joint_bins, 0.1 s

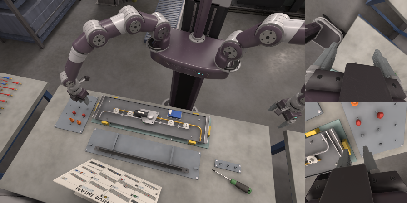R joints 41 59 21 59 -1 40 -40, 437 -507 121, -1 -1 -100, 0 -100 1, 34. L joints 72 36 22 105 0 17 51, 166 534 159, 0 -2 -100, 84 54 -1, 90. Torso joints 887. Base. Camera 763 90 1015, -46 -21 -87, -37 93 -2

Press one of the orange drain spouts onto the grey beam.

127 125 130 131 127 126 130 93 129 130 127 125 129 130 126 244 128 134 110 136
